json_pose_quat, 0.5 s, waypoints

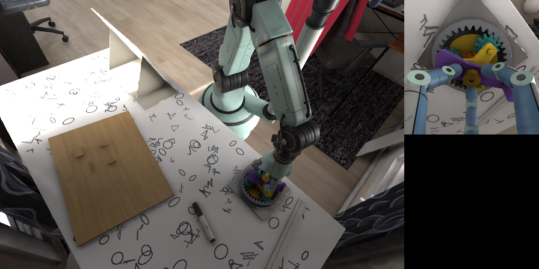R 262 312 80, 0 0 -100, 4 100 0, 33, tips 0 -24 146, 21 12 146, -21 12 146. Base. Camera 686 252 753, -54 -26 -80, -54 84 9
{"arm": {"position": [0.262, 0.312, 0.080], "rotation": [0.000, 0.021, 1.000, 0.000], "gripper": 0.033, "thumb": [0.000, -0.024, 0.146], "index": [0.021, 0.012, 0.146], "middle": [-0.021, 0.012, 0.146]}, "base": [0.000, 0.000, 0.000]}

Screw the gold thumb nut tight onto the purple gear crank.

{"arm": {"position": [0.263, 0.313, 0.080], "rotation": [0.000, 0.023, 1.000, -0.001], "gripper": 0.025, "thumb": [0.000, -0.020, 0.146], "index": [0.017, 0.010, 0.146], "middle": [-0.017, 0.010, 0.146]}}
